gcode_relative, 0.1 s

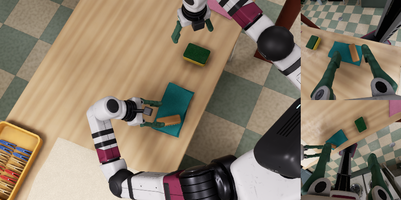R 524 59 1212, 0 0 -100, 0 -100 0, 100. L 368 236 1015, -14 -71 -70, -97 23 -5, 58. Camera 5 299 2216, 33 -4 -94, -32 -94 -7

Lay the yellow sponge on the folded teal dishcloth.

T2 G91 G1 X-0.2 Y0.2 Z0.9
